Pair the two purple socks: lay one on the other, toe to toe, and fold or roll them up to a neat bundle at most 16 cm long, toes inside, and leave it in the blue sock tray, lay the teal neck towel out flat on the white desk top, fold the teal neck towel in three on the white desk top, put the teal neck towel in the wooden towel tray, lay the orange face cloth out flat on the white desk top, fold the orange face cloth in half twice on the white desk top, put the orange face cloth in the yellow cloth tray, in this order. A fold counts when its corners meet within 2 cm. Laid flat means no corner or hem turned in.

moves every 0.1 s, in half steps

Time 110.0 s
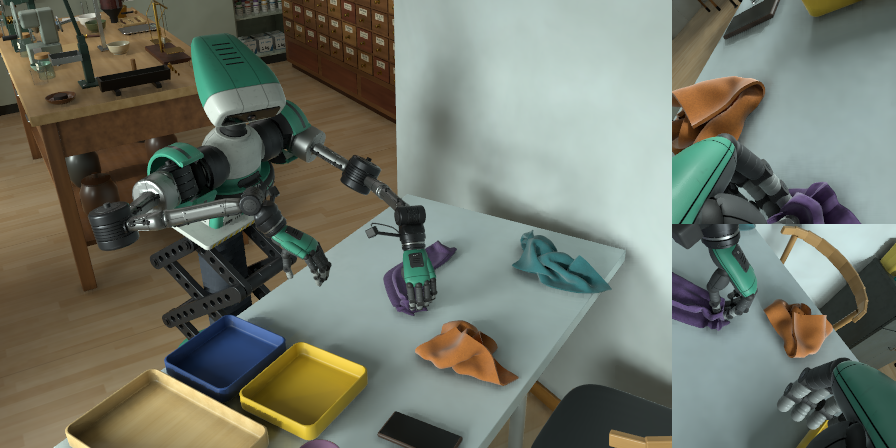C528 R469727609500600500598500479060t515509624i521584626m504584625r487585622l473587609e362691615 L533765631500600503491497600001t515457621i518440625m504442624r487445622l472443609e506721733

L500470513496504498500
L500470513496504500500t504474486
L500472513
L502474514497502501500i501521492
Lr500501500
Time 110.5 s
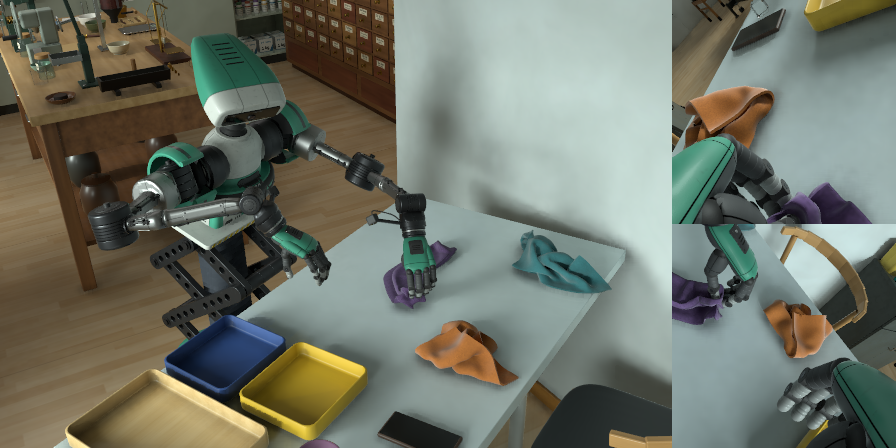C528 R469727609500600500598500479060t515509624i521584626m504584625r487585622l473587609e361691615 L533758634500600501494499600000t516456622i518440625m504442624r487445622l472444609e509721738

L500494504t504473486
Lm500508497
Ll500501500
Lt504473485i502522491r500501500
L499490506500504500500t504472485m501508497
L498474519500508500500
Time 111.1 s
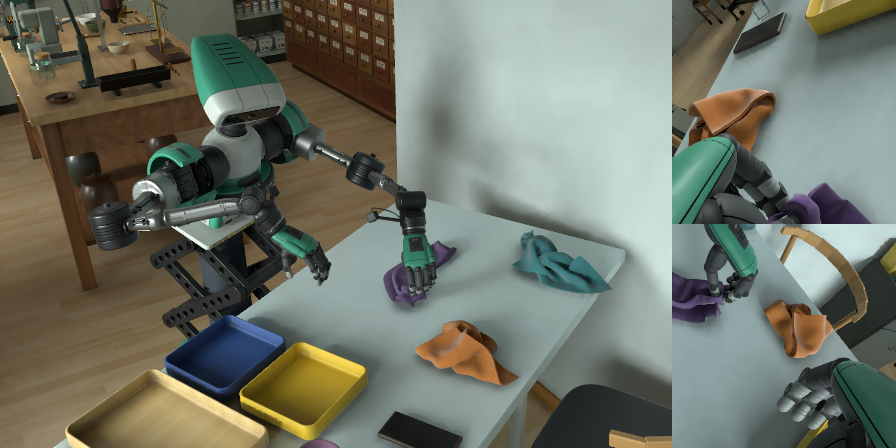C528 R469727609500600500598500479060t515509624i521584626m504584625r487585622l473587609e361691615 L533757635500600500495500600000t514456622i516440625m503442624r487447622l472445609e509721738

L497462530500510500500
L498460532500512500500m501508497l500501500
L500462533500514500500
L500464536500514500500r500501500
L500468538499514502500
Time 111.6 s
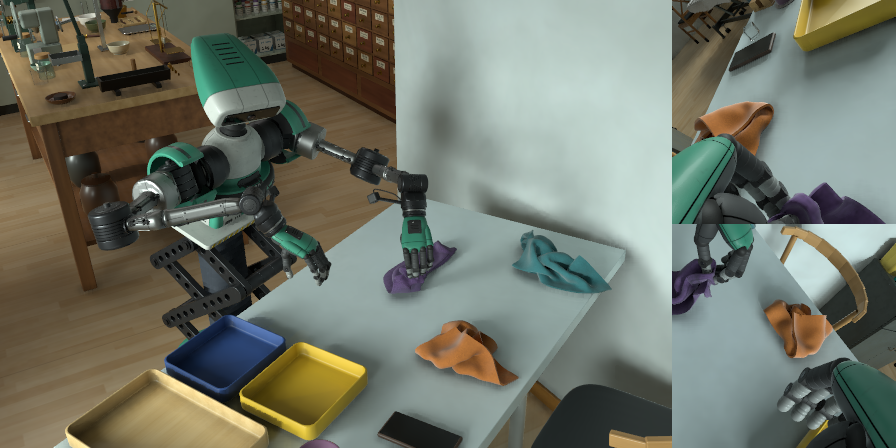C528 R469727609500600500598500479060t515509624i521584626m504584625r487585622l473587609e361691615 L533748643501600500505500600000t515456622i516440626m504442624r487447622l472446609e513720745

L500472538499514502500
L499474539500514500500
L499474539502514501500
L500476542502516501500
L501476543500516500500
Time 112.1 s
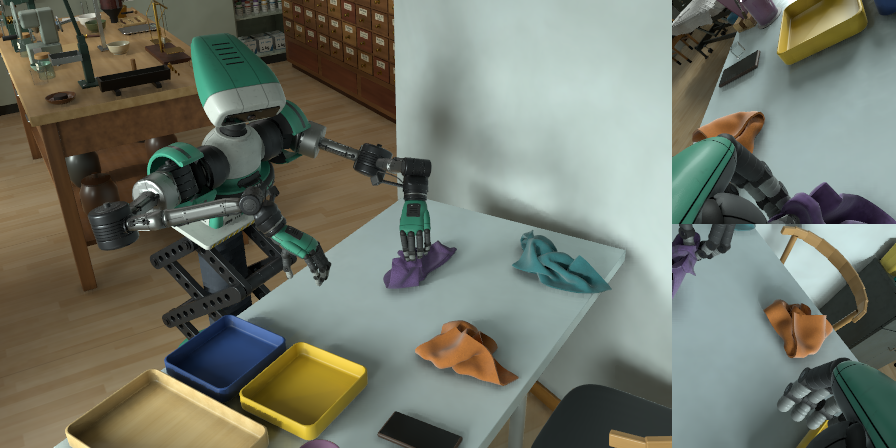C528 R469727609500600500598500479060t515509624i521584626m504584625r487585622l473587609e361691615 L533741653500600500518500598000t515456622i516440626m504442624r487448622l472446609e516719752

L501478543500516500500
L502482541502516501500
L503486539502518501500i504523491
L506492538502518501500e508494524
Re500494500 L509496540499518502500m501509496
